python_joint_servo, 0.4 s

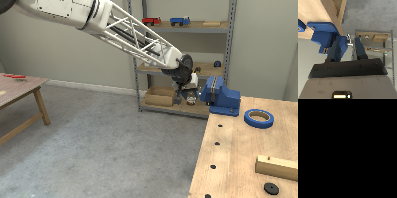R joints -22 10 36 79 -4 25 -23, 921 364 983, 49 17 -86, -69 68 -26, 40. Camera 436 -349 1425, 33 82 -47, 91 -40 -6
arm.servo_j([-0.389, 0.170, 0.624, 1.378, -0.068, 0.430, -0.409])
arm.gripper.move(0.040)

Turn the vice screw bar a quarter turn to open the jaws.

arm.servo_j([-0.386, 0.199, 0.629, 1.359, -0.067, 0.408, -0.423])
